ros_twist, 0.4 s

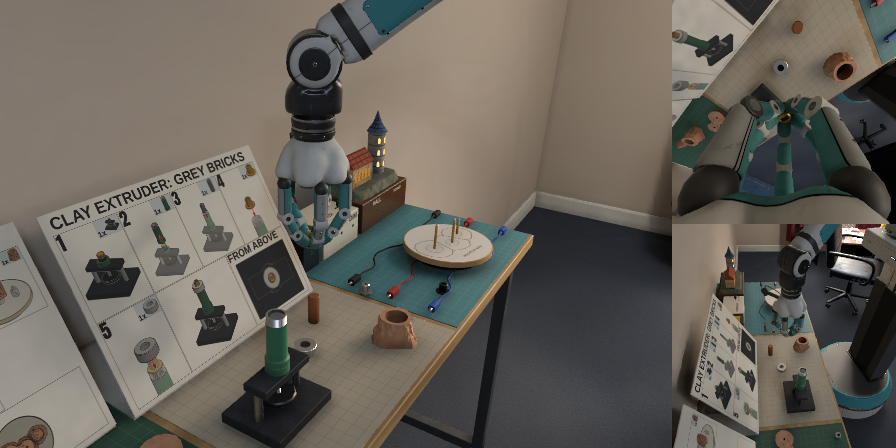R 663 276 214, 0 0 -100, -96 29 0, 11, tips 0 -13 146, 14 -5 147, 8 12 147, -8 11 147, -13 -4 147. Camera 356 998 584, 32 -85 -41, -93 -36 2

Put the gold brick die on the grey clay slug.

twist: {linear: {x: -0.010, y: 0.200, z: 0.018}, angular: {x: -0.02, y: -0.01, z: 0.27}}
gripper: {position: 0.000}
thumb: {thumb_x: 0.000, thumb_y: 0.000, thumb_z: 0.000}
index: {index_x: 0.000, index_y: 0.000, index_z: 0.000}
middle: {middle_x: 0.000, middle_y: 0.000, middle_z: 0.000}
ring: {ring_x: 0.000, ring_y: 0.000, ring_z: 0.000}
little: {little_x: 0.000, little_y: 0.000, little_z: 0.000}
